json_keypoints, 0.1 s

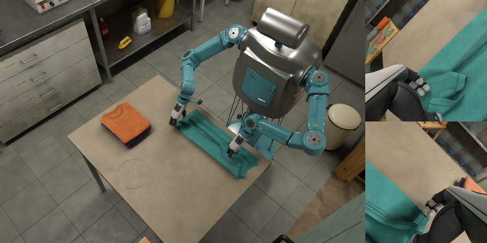R 520 -215 39, -17 0 -99, 99 2 -17, 50, tips 15 15 124, 21 79 126, 4 79 125. L 438 124 42, -19 0 -98, -98 -2 19, 50, tips 15 -14 125, 21 -80 125, 4 -79 125. Base. Camera 1191 452 1381, -42 -40 -82, -72 70 2
{"right": {"points": [539.9, -215.1, 157.8, 485.7, -215.3, 45.3, 554.2, -214.0, 33.7], "thumb": [15.1, 14.7, 124.0], "index": [21.3, 79.2, 125.6], "middle": [4.2, 79.3, 125.2]}, "left": {"points": [460.5, 123.9, 159.5, 403.5, 122.9, 48.2, 472.3, 124.2, 35.0], "thumb": [15.1, -14.4, 124.5], "index": [20.8, -79.6, 125.4], "middle": [4.3, -79.3, 125.0]}, "base": [0.0, 0.0, 0.000]}

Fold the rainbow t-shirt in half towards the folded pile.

{"right": {"points": [537.0, -215.0, 154.7, 476.4, -216.0, 45.4, 544.6, -214.7, 29.9], "thumb": [15.2, 14.7, 124.0], "index": [21.2, 79.7, 125.5], "middle": [4.2, 79.8, 125.1]}, "left": {"points": [452.3, 122.8, 156.8, 391.8, 121.6, 47.4, 460.3, 122.9, 32.0], "thumb": [15.3, -13.8, 124.5], "index": [20.8, -79.7, 125.4], "middle": [4.3, -79.2, 125.8]}, "base": [0.1, -0.1, 0.000]}
